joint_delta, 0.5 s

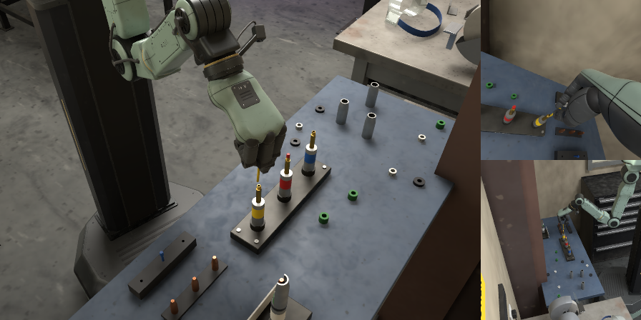R joints -1 6 127 -2 -94 3, 565 18 199, 4 1 -100, 100 -5 4, 0, tips 19 43 148, 22 65 151, 8 54 77, -14 52 68. Torso joints 755. Base. Camera 1004 -349 767, -57 42 -70, 60 80 0

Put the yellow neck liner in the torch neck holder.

R503480497502543499501t501503499i501495499m500499504r500498504
